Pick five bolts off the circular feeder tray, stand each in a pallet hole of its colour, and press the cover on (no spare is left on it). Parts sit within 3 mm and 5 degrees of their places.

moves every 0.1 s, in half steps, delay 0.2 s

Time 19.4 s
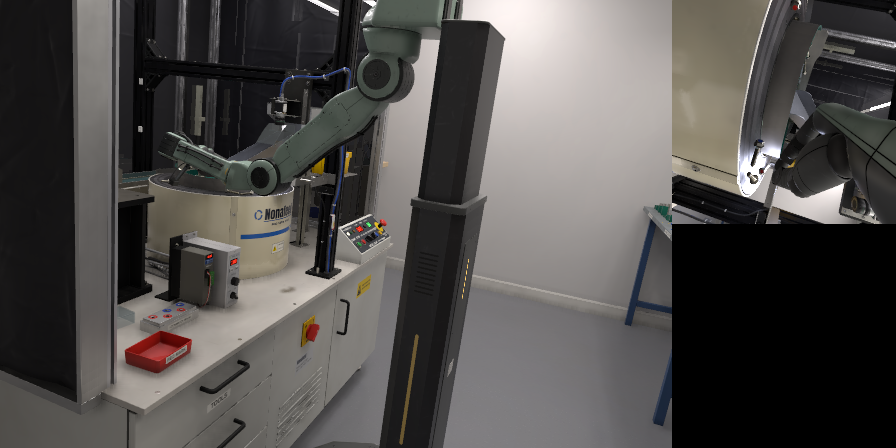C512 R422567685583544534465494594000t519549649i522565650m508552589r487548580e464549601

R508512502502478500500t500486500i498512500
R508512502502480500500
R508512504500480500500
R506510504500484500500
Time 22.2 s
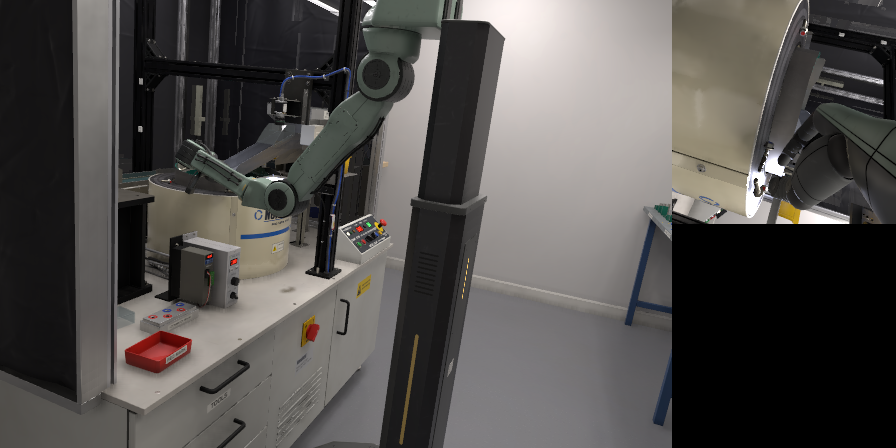C512 R424571687572544553443494582008t520537649i521576651m508552589r487548580e477561595

R498442498502488500500
R498438496504478500500
R500456492502470500500
R502480488500466500500
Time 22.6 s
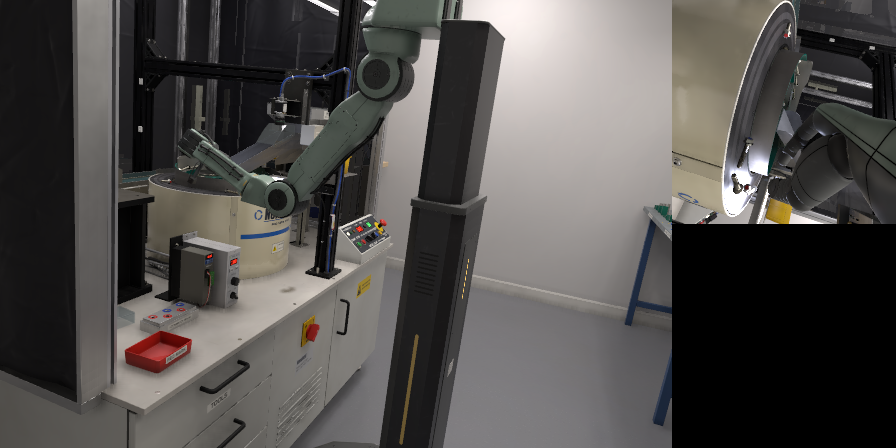C512 R423561687568544559438493578011t520535649i521577651m508552589r487548580e477561595

R504506488502464500500
R504524488502464498500
R506544490500470498500
R506556492498476500500
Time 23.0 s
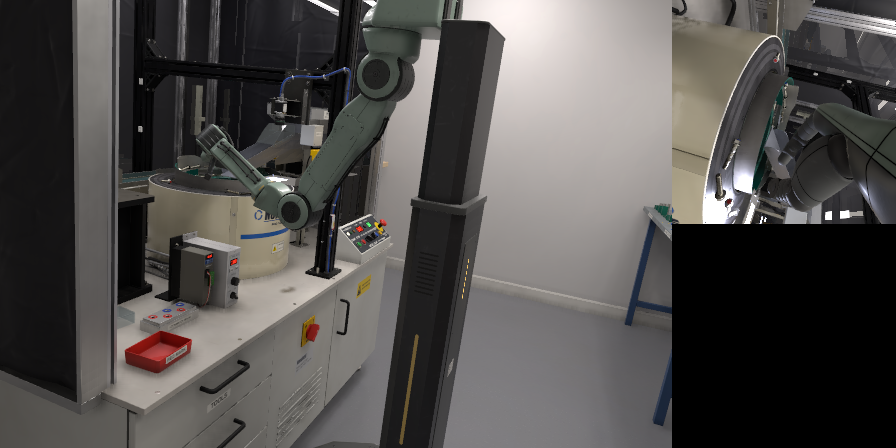C512 R423558685550543575419493558011t520535649i521578651m508552589r487548580e487568592

R504554496498486500500
R502540498
R502524498
hold
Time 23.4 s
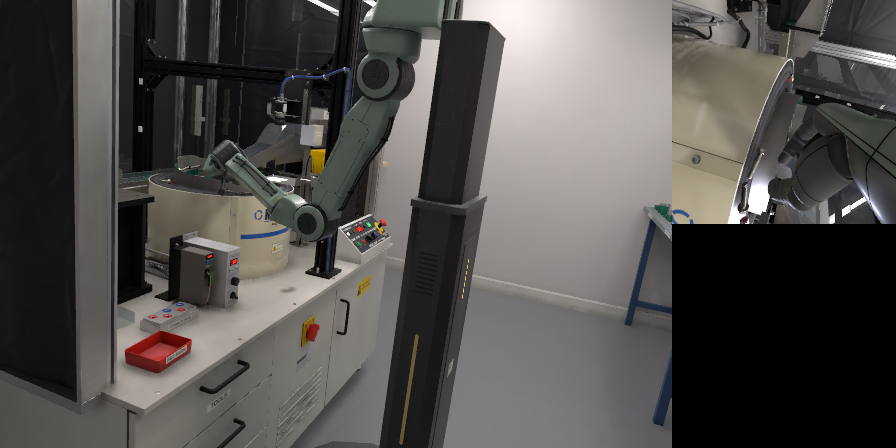C512 R423569684539543581411494546011t520535649i521578651m508552589r487548580e498574587

R500500500
hold
R500502500500498500500t500502500i500498500
R500516500t500505499i500494499m500500499r500500499
R500530500498498500500t500502500i500498500m499500500r500500501
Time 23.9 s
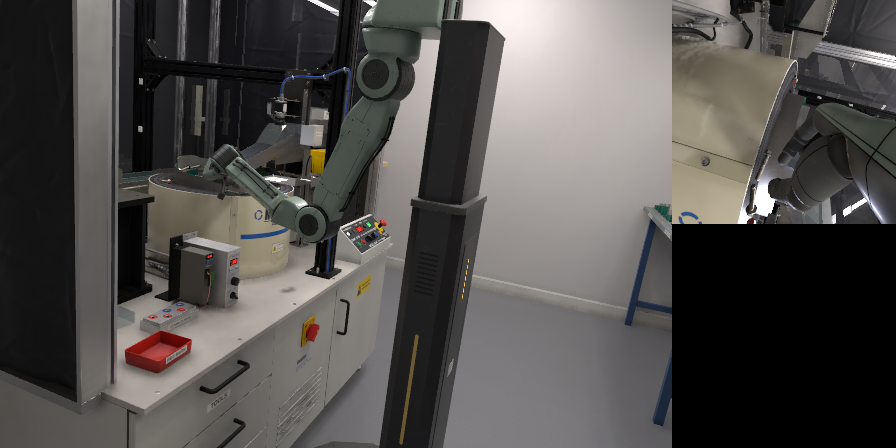C512 R423571684539543581411494546011t520535649i521578651m508552589r487548580e499574586

R500530500r500500501
R500520500m500500501r500500501
R500510500
hold
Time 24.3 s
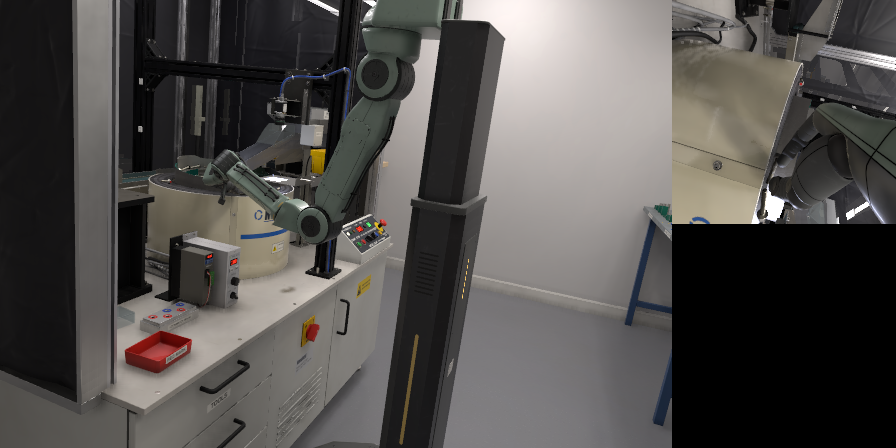C512 R423576684538544581411494545007t520537649i521574650m507552589r487548580e501575586

hold
R500502500t500502500i500497500
Rt500506500i500494500
R500502500i500493500
Rt501505500i501493500
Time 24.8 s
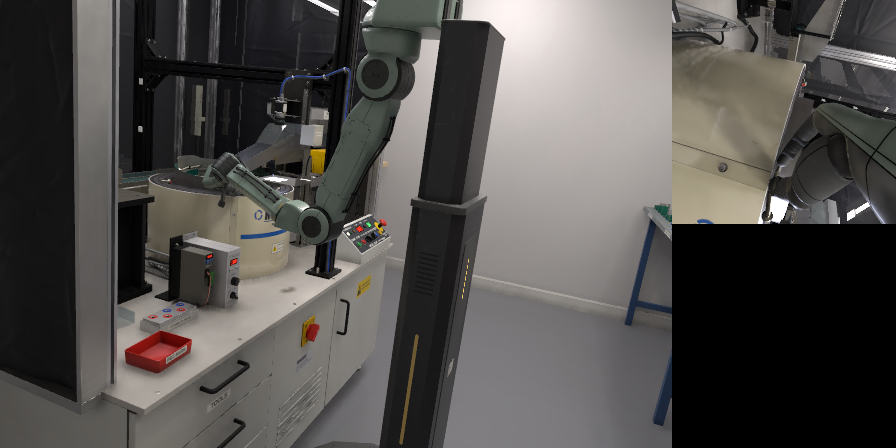C512 R423578684538544581411494545007t519537649i521575651m508552590r487548580e501575586

Rt501505500i501493500
Rt500505500i501493499
Rt500505500
Rt500505500
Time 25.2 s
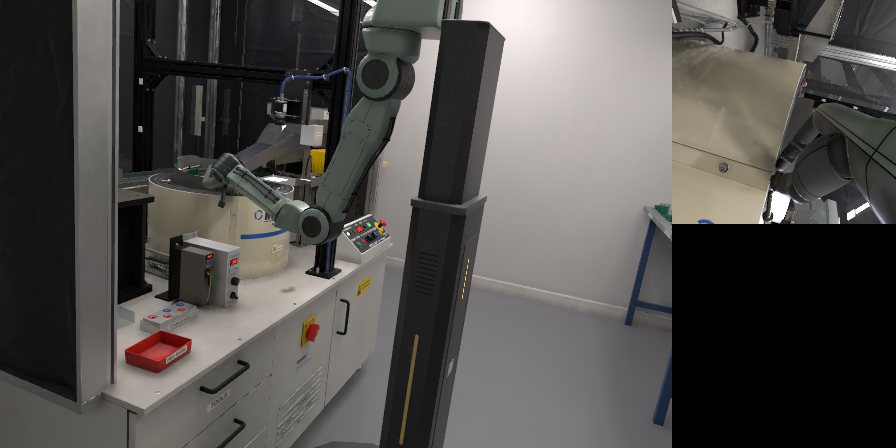C512 R423578684538544581411494545000t519543649i522568651m508552590r487548580e501575586

R500498500t501503499i501495499m500500499r500500499
R500492500t501506497i501491497m500500497r500500497
R500482500t501510496i502487496m500499496r500500496
R500472500m500500496
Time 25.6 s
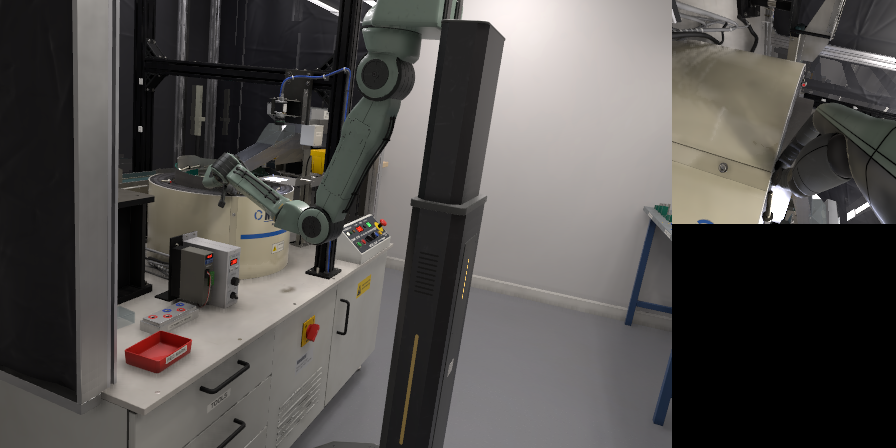C512 R423577684538544581411494545000t519548649i522564651m508552590r487548580e501575586

R500460500m500500496r500500496
R500452500m500500496
R500468500t501510497i501492497m500500496r500500497
Rm500500496r500501497
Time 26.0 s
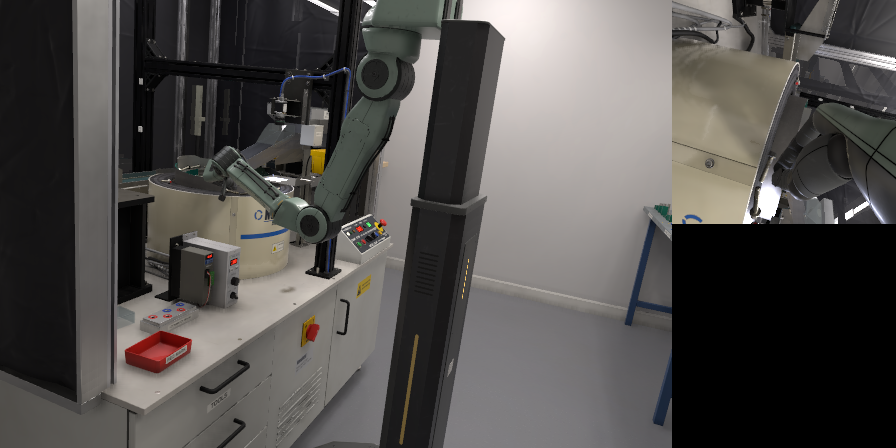C512 R423571684538544581411494545000t519547648i523561650m508552585r487548576e500574586

Rt501506499i501497499m500500496r500501497
R500500500t500503499i500501500m500501500r500501499
Ri500502501m500500504r500500503
Rt500503499i500503501m500500506r500499505
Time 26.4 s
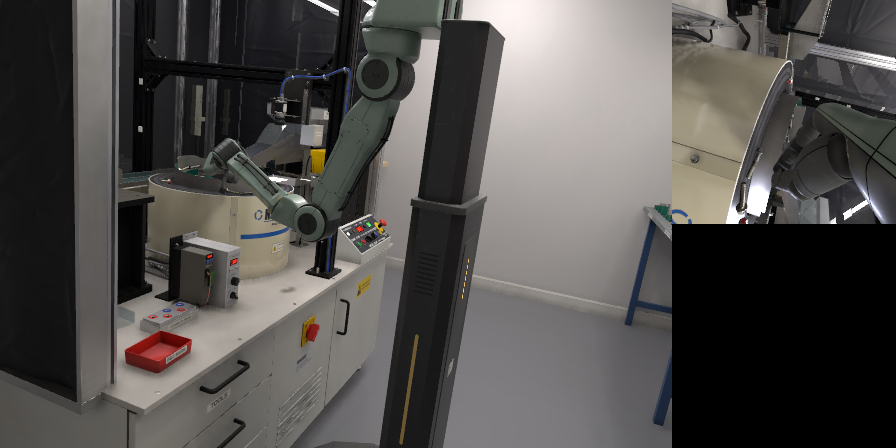C512 R423567684538544581411494545000t519546649i523559649m508552580r487549572e499574587

Rt500504499i500502500m500500506r500499505
Rt501506498i501498499m500500503r500500502
Rm500500499r500500499
Rt501503499i500501500m500500499r500500499
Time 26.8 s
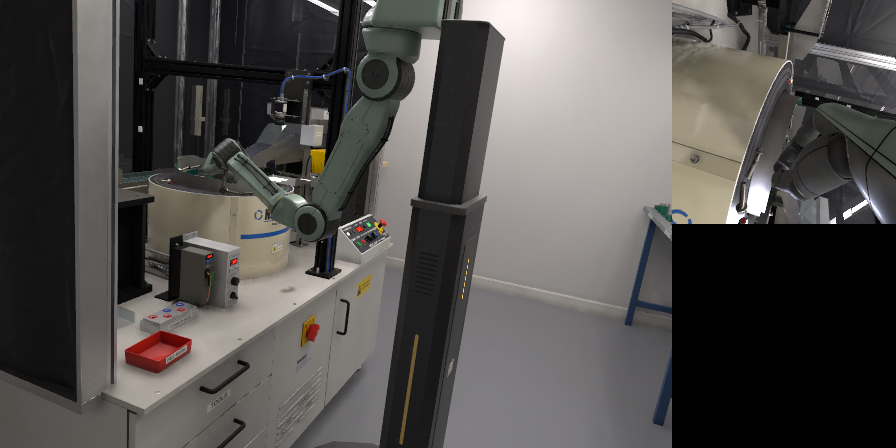C512 R423567684538544581411494545000t519546649i523562650m508552585r487549576e499574587

Rm500500501r500500501
Rt500504499m500500501r500500501
Rm500500501
Rt500504499
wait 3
Rt500503499
hold
Ri500503501
Ri500502500
Ri500502500
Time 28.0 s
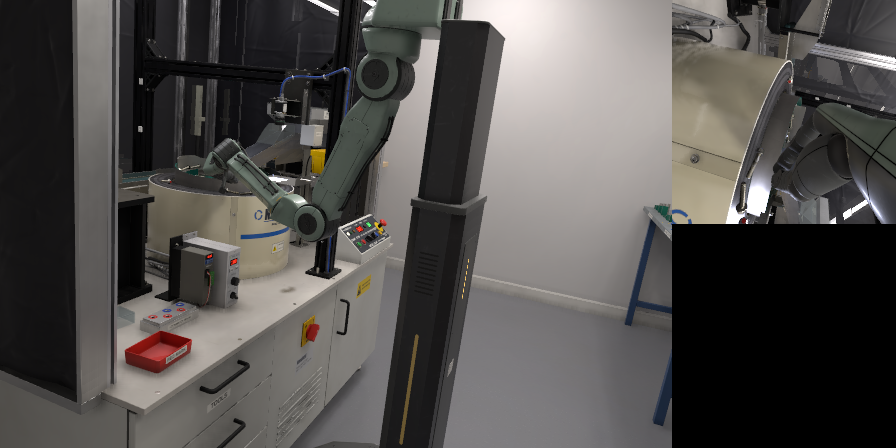C512 R423567684538544581411494545000t519545649i523560650m508552586r487549576e499574587

Rt500505498i500500499m500500499r500500499
Rt501504499i500502500
hold
Rt501504499i500502500m500500499
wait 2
Rt500503498
Ri500503500
Ri500502500
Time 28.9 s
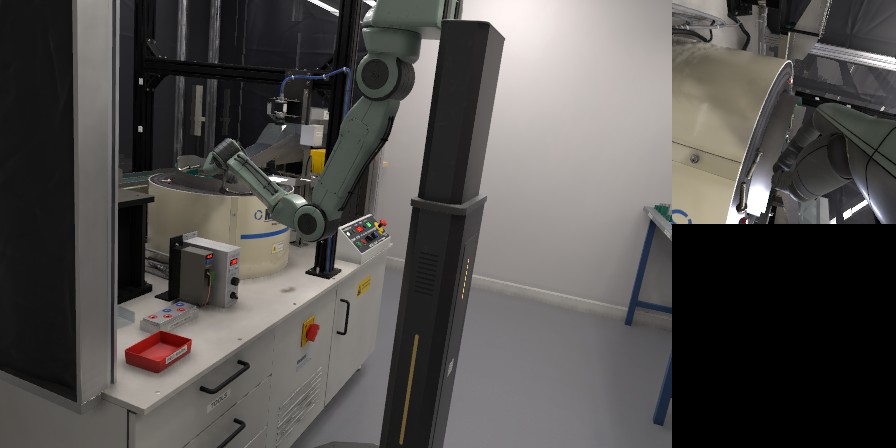C512 R423567684538544581411494545000t519545649i524560650m508552585r487549576e499574587

Rt500504499m500500499r500500499
R500500504500510500500t500501500i500505501m500500501r500501500
R498502508500522500500t500494500i498517503m500500503r500500502
R494506512498534502500t500488500i498521502m500500505r500499504
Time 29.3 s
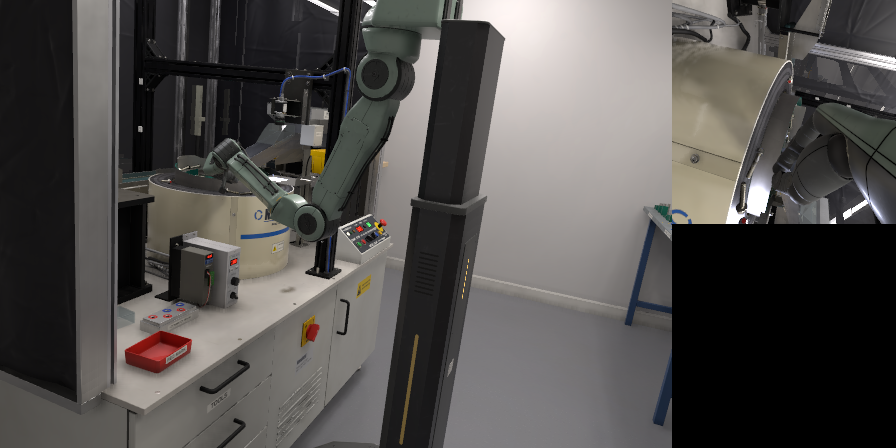C512 R423567684539544581411494546000t518545648i524559650m508552584r487549575e499574587

R493508518498544502500i497522502m500500504r500499504
R495506518498548502500
R495506518498548502500t501498500i499502498
R497506518498546502500
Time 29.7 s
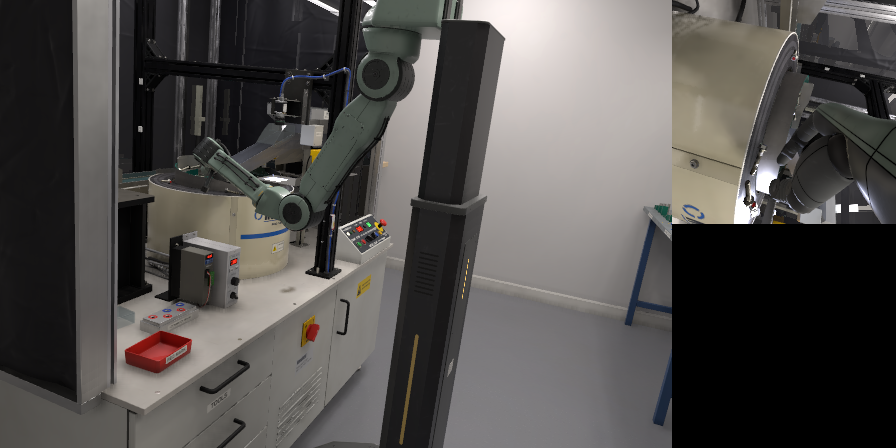C512 R423569687559545566428494569013t518534648i522580652m508552589r487548579e488569591

R497504518498542502500
R497504516498536502500t500501501i499500500
R498502512500530502500
R500502508500520500500
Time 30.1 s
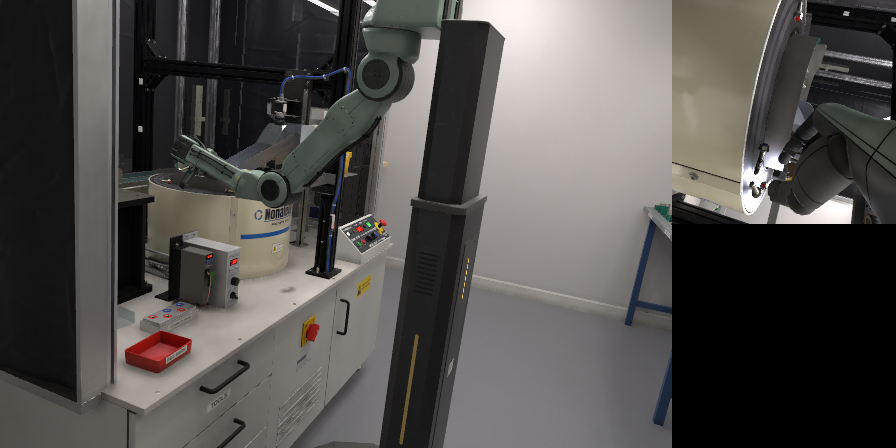C512 R423570689578547542456493589014t519533648i521579650m508552589r487548579e472556599

Rt500501500
hold
hold
R498516498498496502500
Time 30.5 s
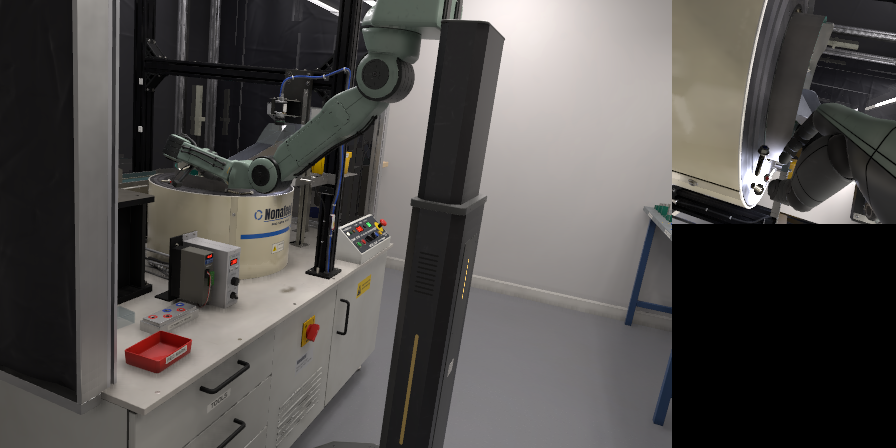C512 R423571690582547532467493594013t519534649i520580651m508552589r487548579e464548604

R496534498498494502500
R498532498
R498520498
R494510494500510500500
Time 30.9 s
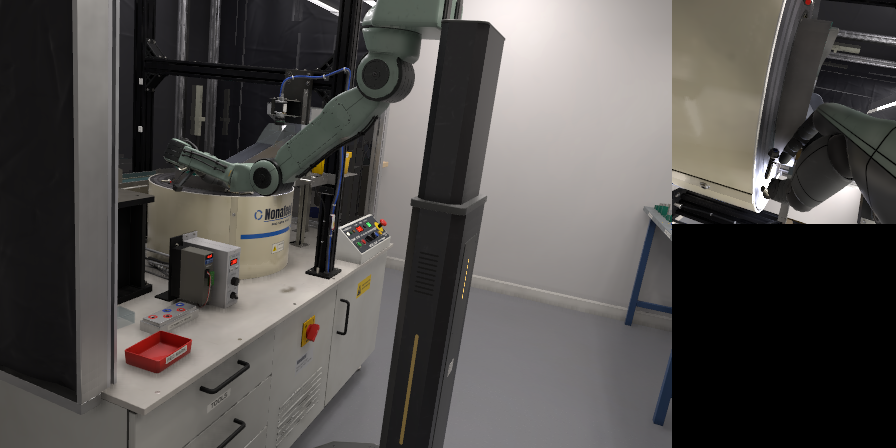C512 R423575690581548534464494593013t519534649i520580651m508552589r487548579e465549603

R490502492498520500500
R488500494498522502500
R490502496500520502500
R494500498500514500500
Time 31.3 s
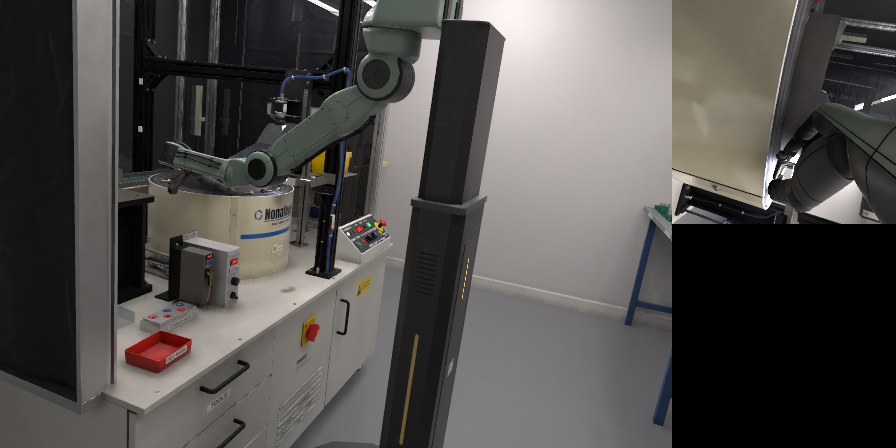C512 R422577689584548526474494596013t519534649i520580651m508552589r487548579e461544605

R498498500500508500500t501501500
hold
R500500500
hold
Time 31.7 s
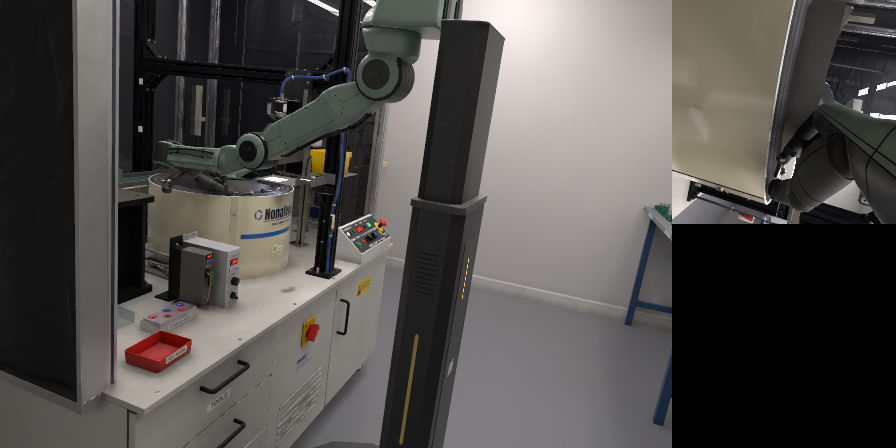C512 R421577688586548518483494598012t519535649i520580651m508552589r487548579e454533609

Rt500503500i500496500
R500502500t500505500i500495500
Ri501494500
Rt501505500i501494500
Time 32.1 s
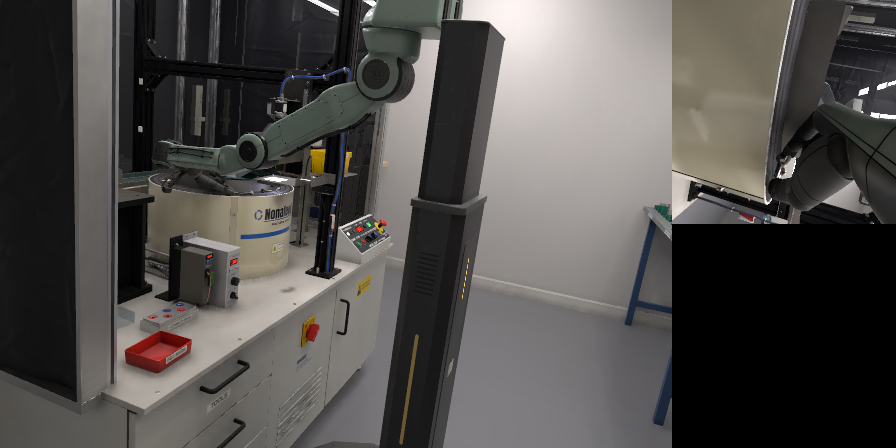C512 R421577688586548518483494598010t519536649i520578651m508552589r487548580e454533609

Rt501505500i501495500
Rt501505500i501494500
Rt501505500i501494500
Rt501505500i501493500
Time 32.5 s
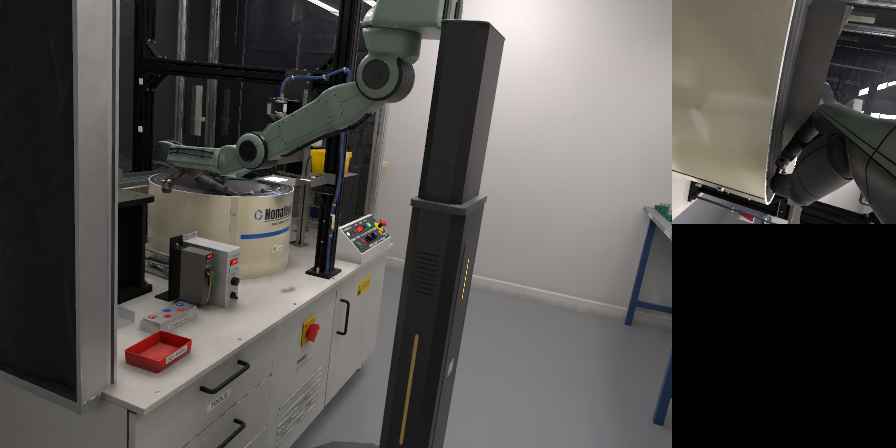C512 R421578688586548518483494598001t519542649i521571651m508552589r487548579e454533609

Rt500505500i500493499
Rt501503499i501494498
R500500500t501507497i501491496m500500498r500500498
R500496500t502511495i502487495m500500496r500500496
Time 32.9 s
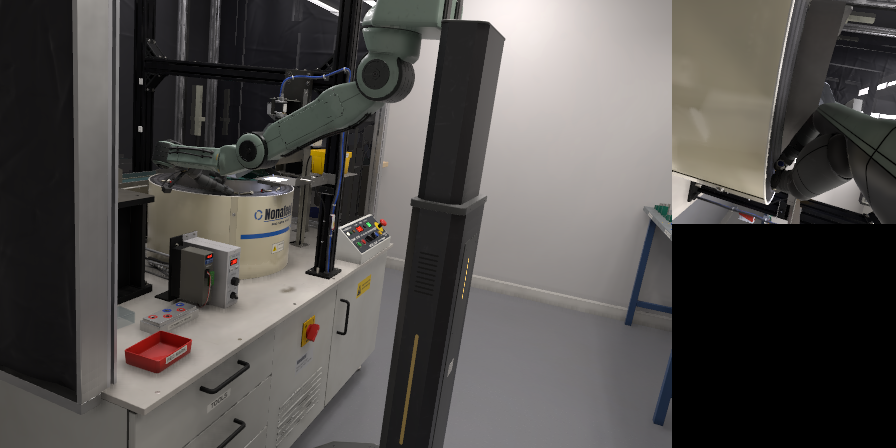C512 R421577688586548518483494598000t519545650i521568652m508552589r487548579e454533609

R500488500t501508497i501491497
R502478500t501505499i501495499m500500496r500500496
R502466500m500500496r500500497
R500452500m500500496r500501497
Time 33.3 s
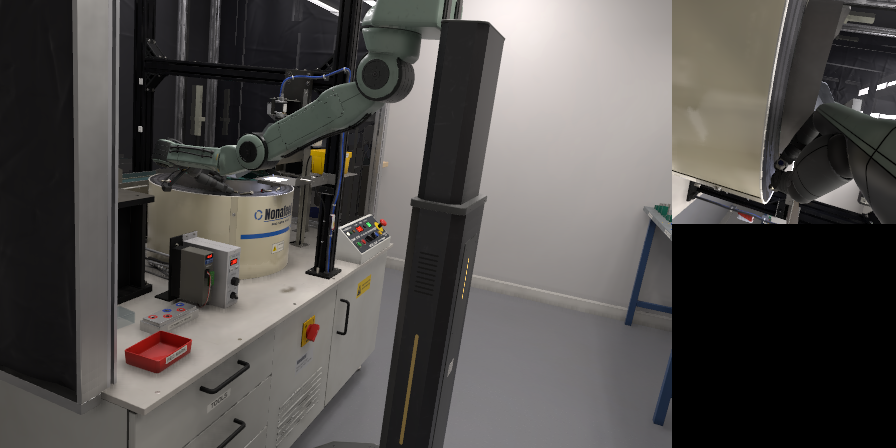C512 R421576688586548518483494598000t519545648i522567651m508552586r487548576e454534609

R500456500i501494498m500500497
hold
Rt500505498r500501499
R500500500
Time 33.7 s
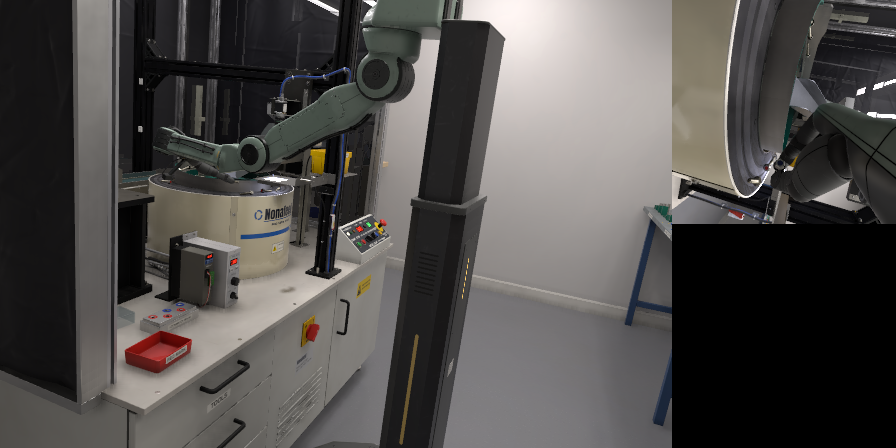C512 R421567688585549518483494598000t520545649i522567651m508553581r487549573e455535608

hold
R498488496500500504500
R496472490502500510500
R493470476507502520500
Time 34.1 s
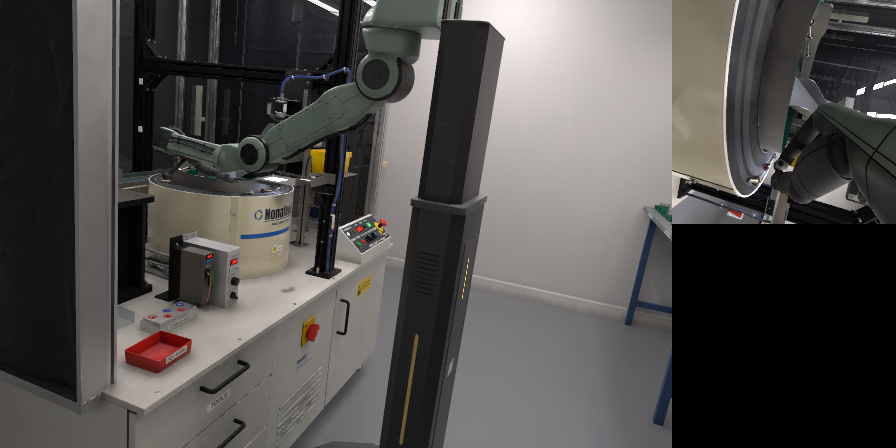C512 R421567688586549518483494598000t519544649i522567651m508553581r487550572e455535608

R488484458511506534500
R484500443514506544500
R482514437514504548500t501507498i501493498m500501499r500500499
R483526429516504547500t501509498i501492498m500501498r500501498
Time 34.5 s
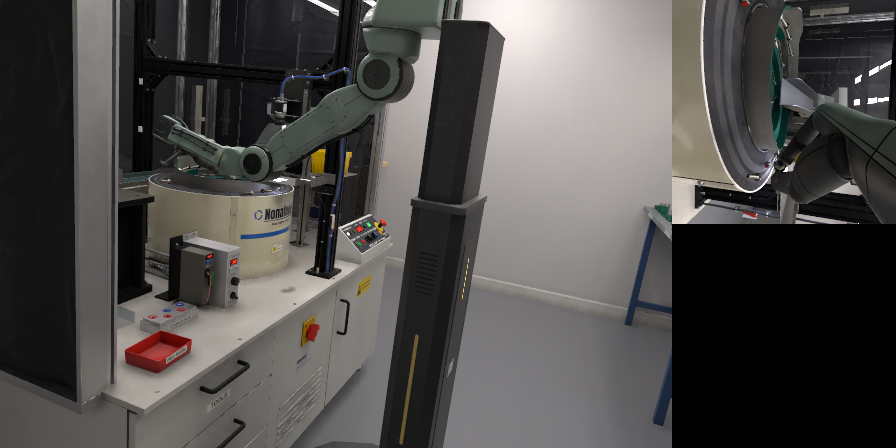C512 R418563681574564520487484598000t519544649i522566651m508553581r487550572e458541605

R483534423516504547500i501491497m500501497r500501497
R483538417514504548500t501510497i502490497m500500497
R485542412512506546500t501511496i502489496m500500497r500501498
R487542410506510544500
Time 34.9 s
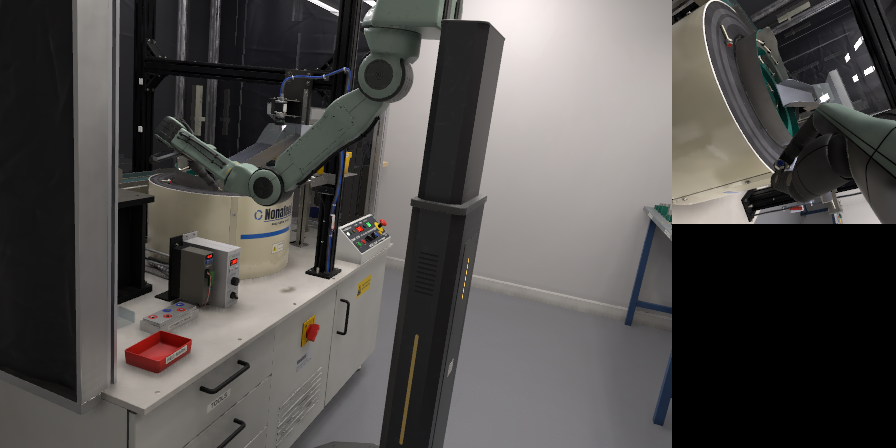C512 R412570665545585528498470595000t519545649i522566651m508554578r487551569e466554593

R489540408499514540500
R491538408495516538500
R491542410493516536500
R489544410495516536500
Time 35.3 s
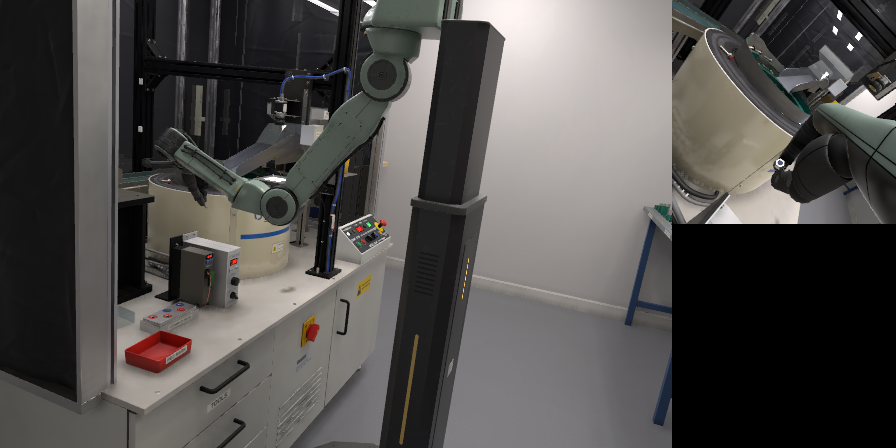C512 R408580644517594529517468593000t519545648i522566651m508554576r487552568e476564582

R487546410497514536500
R483552415499508538500
R481558417501506538500
R483562421501506538500
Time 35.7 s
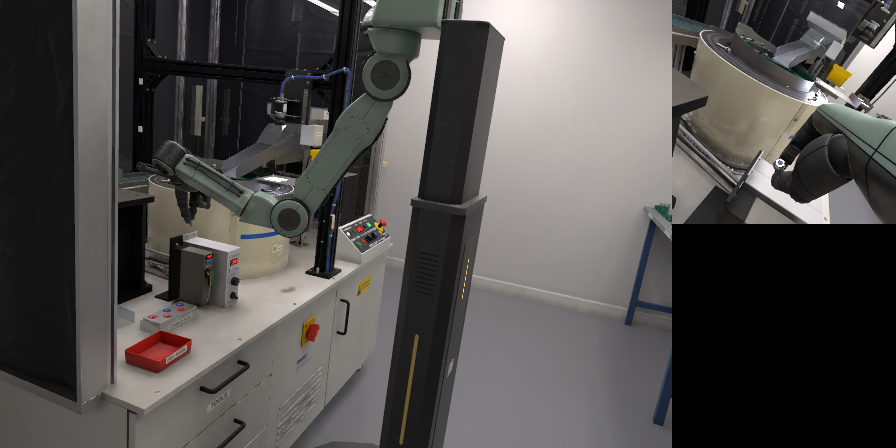C512 R404590624492596527534478591000t519545648i522566651m508554576r487552568e483569574

R485568424499508538500t501510497i501491497
R494572434495518534500t502511497i502490497
R506576446489530526500
R517572463485540515500
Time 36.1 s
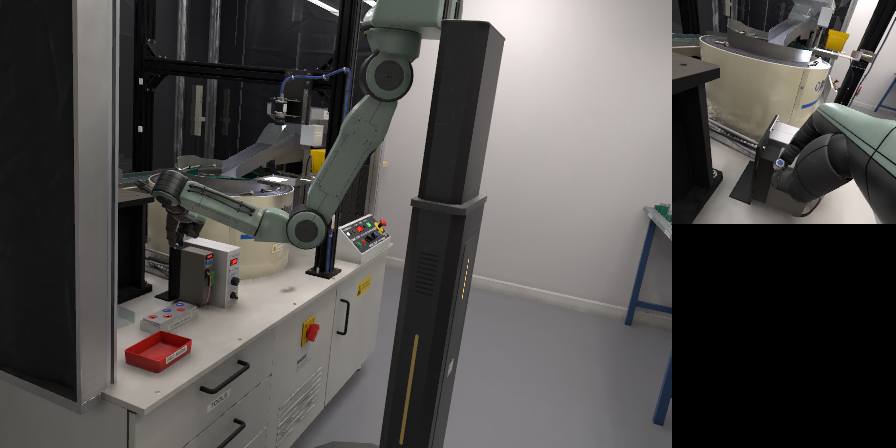C512 R400604607466589530546488588000t519545648i522566651m508554576r487552568e492573567

R523560477484546503500t502510497i501489496
R526552489486546495500
R526552495488542490500
R520550497492532490500
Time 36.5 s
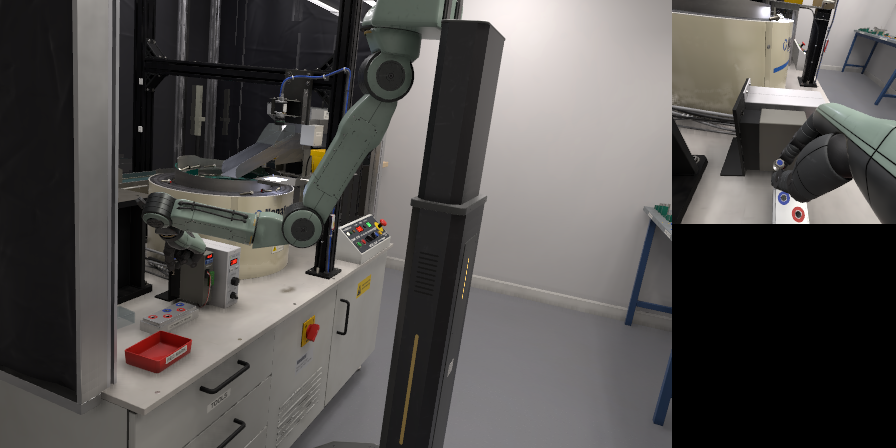C512 R404619599467589532572501570000t519546648i522566651m508554576r487552568e490572565

R512542498494518494500
R508530500
R504512500498502498500
Rt502508497i502491497
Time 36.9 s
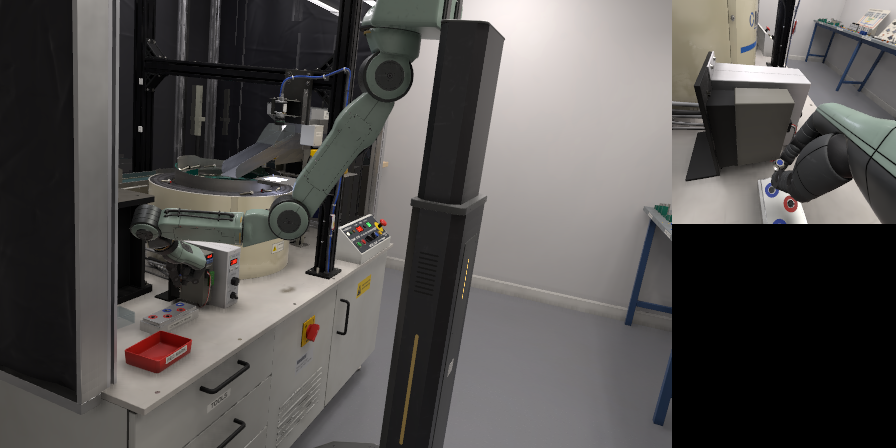C512 R408630598479592533584500554000t519546648i522566651m508554576r487552568e481568566

Rt501505498i501494498
Rt501505499i501495499m500500502r500499501
R500514502500498500500i500496499m500500503r500499502
R498534502504494502500m500499503r500499503
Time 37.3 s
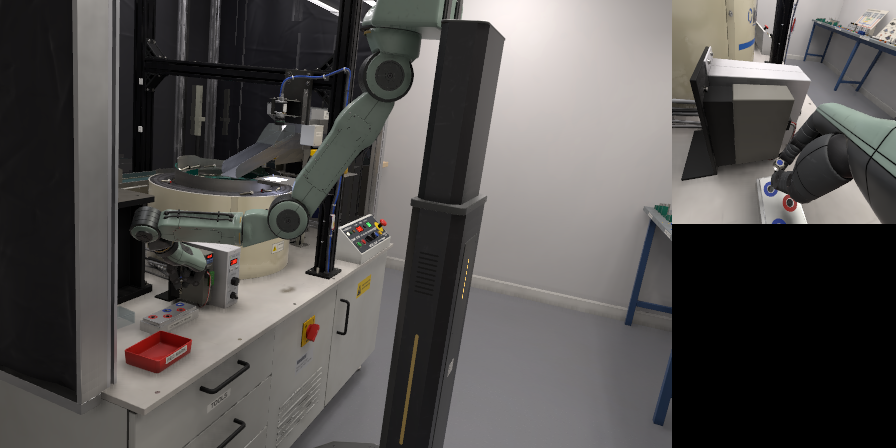C512 R408631598479592533585500553000t519545648i522566651m508554576r487552568e481568566

R498540502i501495498m500499503
R500530500502498500500i501494498
R500518500t501507498i501493498m500501500
R500514500t501505498i501494498r500500499
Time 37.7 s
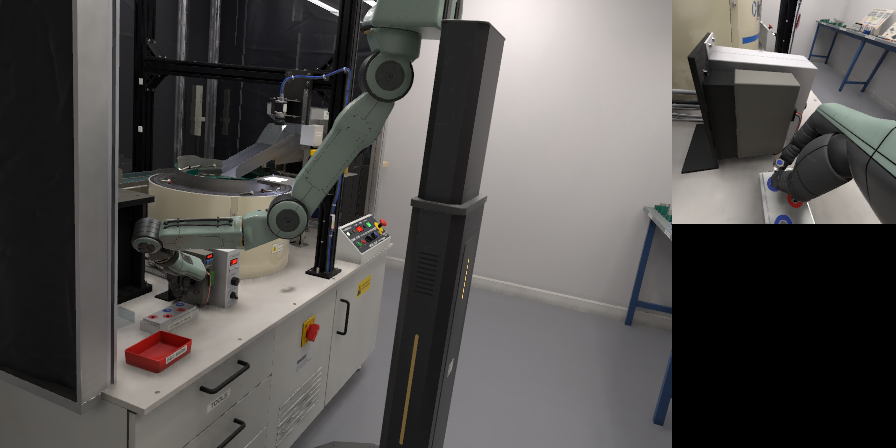C512 R408637599478591534583499555000t519545649i522567651m508553580r487551571e480567565

R500510500i501495498m500500499r500499500
Rm500500501
hold
Rm500500501r500500501
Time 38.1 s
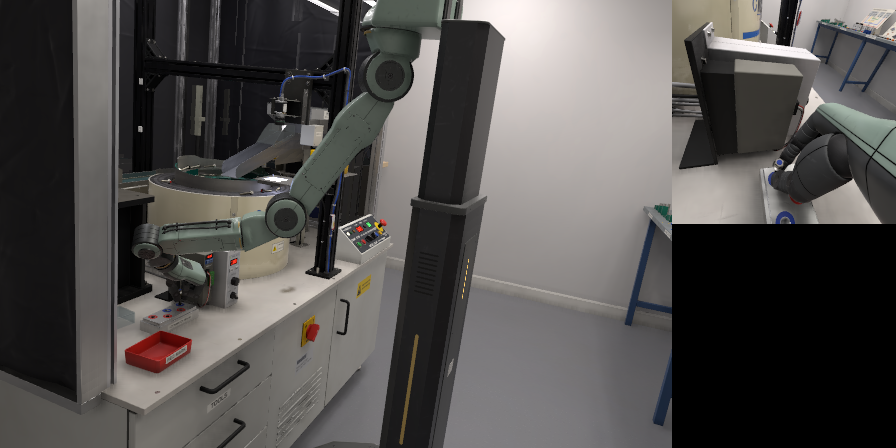C512 R408640599478591534583499556000t519545648i522567651m508553580r487550571e479567565

hold
R500502500
R500508500
R500510500
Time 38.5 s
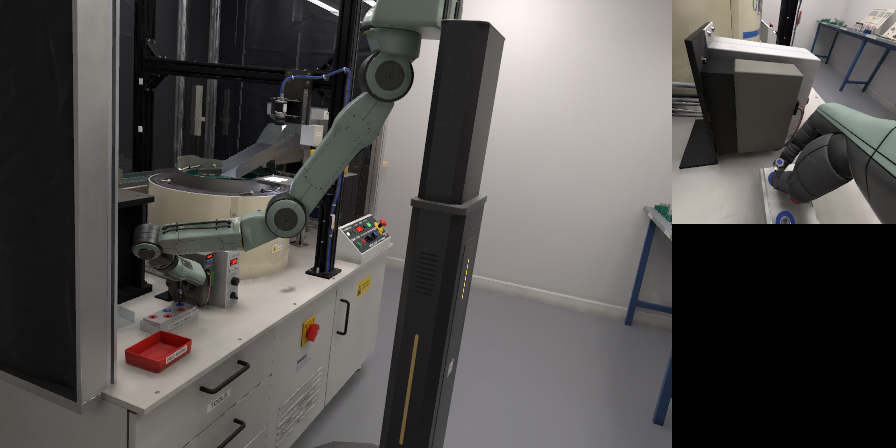C512 R408640599478591534583499556000t519545648i522567650m508553581r487550572e479567565

R502510500
R500508500
hold
R500500500
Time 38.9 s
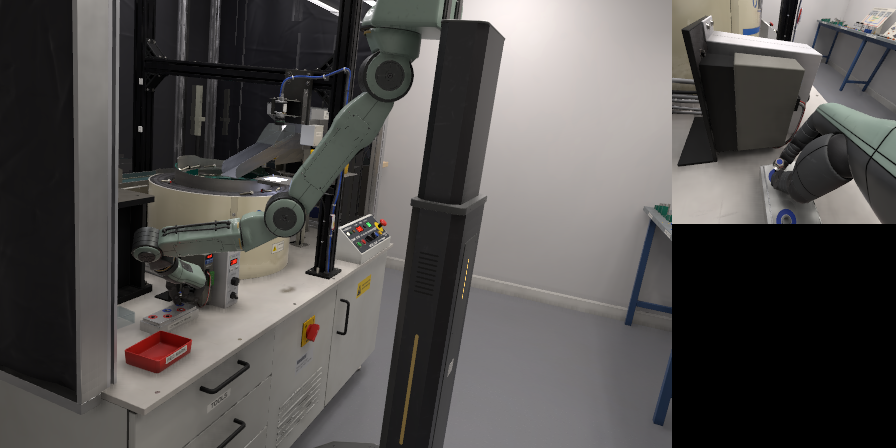C512 R408642599478591534583499556000t519545648i522567650m508553581r487550572e479566565

hold
hold
R500502500t500502499i500497499
Rt500499500i500499500
Ri500501500
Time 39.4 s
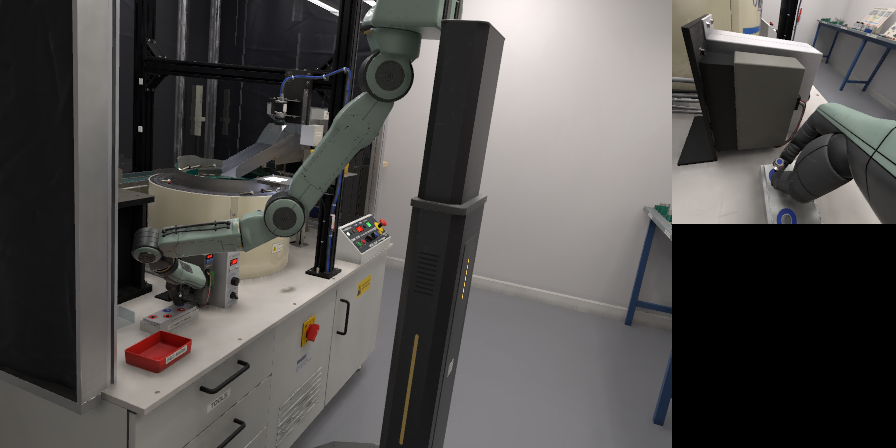C512 R408643599478591534583499556000t520545648i522567650m508553581r487550572e479566565

R500502500t500499500
Rt500498500i500501499
hold
R500502500t500493501i500505500
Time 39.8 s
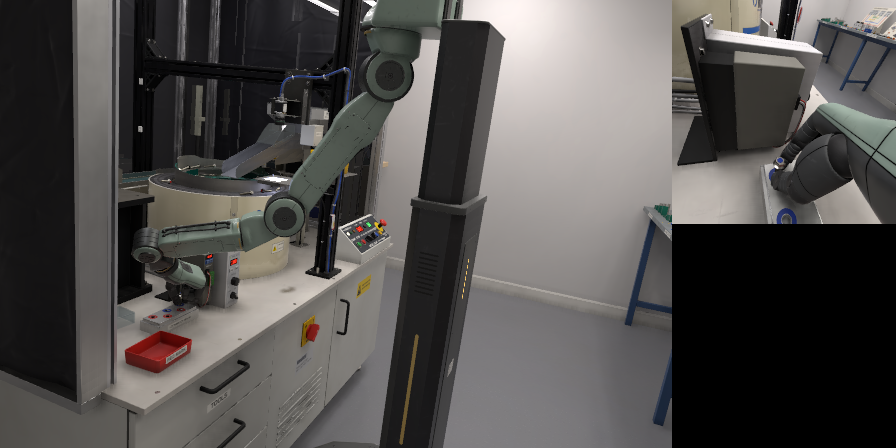C512 R408643599478591534583499556000t520545648i522569651m508553581r487550572e478566565

Rt500487501i499510500m500500503r500499504
Rt499486501i499509500r500499506
Rt499487501i499504500r500499506
Rt498490501m500500503r500499504
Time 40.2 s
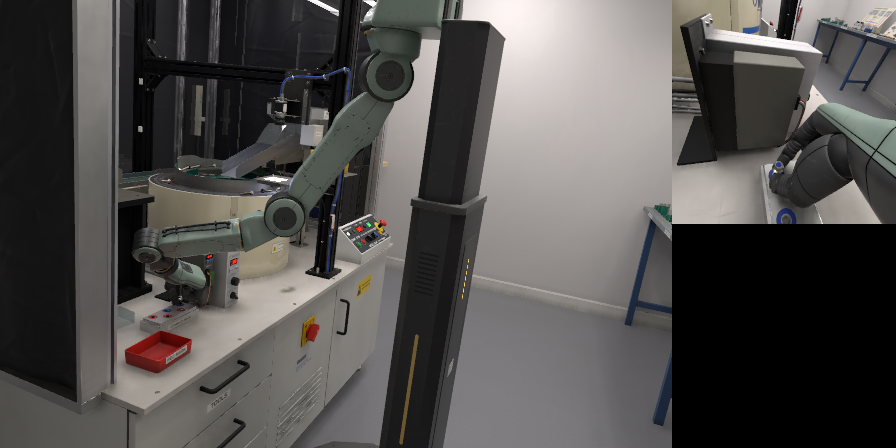C512 R408643599478591534583499556007t521539648i521575650m508553582r487549574e479566565

hold
R500502500m500500503
R500494500m500500503r500500501
R500482500t498498500
